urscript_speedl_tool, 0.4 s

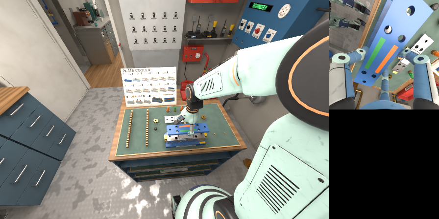R 127 530 338, 0 100 0, -10 0 100, 64, tips 0 -46 147, 31 21 147, -30 21 147. Base. Head -5 49. Camera 680, 0 75 66, 100 0 0

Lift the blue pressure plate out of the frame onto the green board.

speedl(in_tool([0.107, 0.013, -0.039, 0.00, 0.00, 0.00]), a=5)
rq_move(164)
set_thumb([0.000, -0.054, 0.021])
set_index([0.000, 0.000, 0.000])
set_middle([-0.030, 0.035, 0.011])
set_base([0.000, 0.000, 0.000])
set_head([0.00, 0.00])
